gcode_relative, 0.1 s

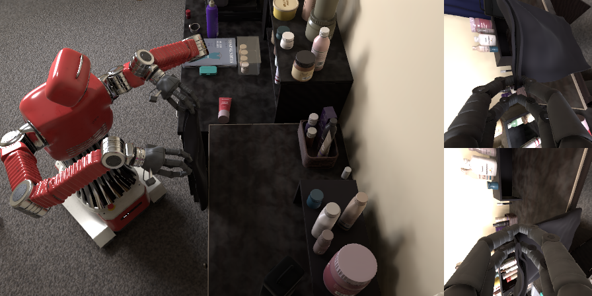R 720 91 252, 55 67 -49, -31 -39 -87, 0, tips 18 -3 147, 18 7 148, -18 7 148, -18 -10 148. L 560 270 253, 87 18 -46, -45 -9 -89, 1, tips 19 7 147, 18 -11 147, -18 -5 147, -18 4 147. Camera 1248 -284 1300, -39 40 -83, 72 70 0

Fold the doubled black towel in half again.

T1 G91 G1 X0.6 Y0.8 Z-1.8 A0.0 B0.0 C0.0 S0.3
T2 G91 G1 X0.2 Y-0.4 Z-0.5 A0.0 B0.0 C0.0 S0.0
